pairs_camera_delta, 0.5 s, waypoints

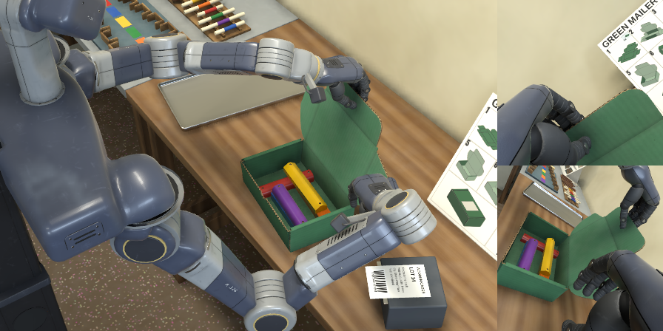R 213 92 1423, -2 51 86, -20 -85 49, 39, tips 15 20 124, 21 74 125, 4 74 126, -13 75 122, -27 77 110. L 219 -130 1549, 32 57 75, -86 52 -2, 0, tips 15 -42 122, 21 -56 124, 4 -56 124, -13 -57 122, -28 -62 109. Base. Camera 1259, -3 -71 -70

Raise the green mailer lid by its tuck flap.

R: position x=+0 y=+0 z=+0 rotation rx=-0.1 ry=+0.0 rz=+0.0 grip=-1 thumb thumb_x=+0 thumb_y=+0 thumb_z=+0 index index_x=+0 index_y=+0 index_z=+0 middle middle_x=+0 middle_y=+0 middle_z=+0 | L: position x=-15 y=+16 z=+7 rotation rx=+5.3 ry=+7.9 rz=-9.0 thumb thumb_x=+1 thumb_y=-12 thumb_z=-5 index index_x=+0 index_y=+10 index_z=-3 middle middle_x=+1 middle_y=+5 middle_z=-2 ring ring_x=+1 ring_y=+4 ring_z=-2 little little_x=+1 little_y=+3 little_z=+0 | base forward=+0 left=+0 turn_left=+0.0
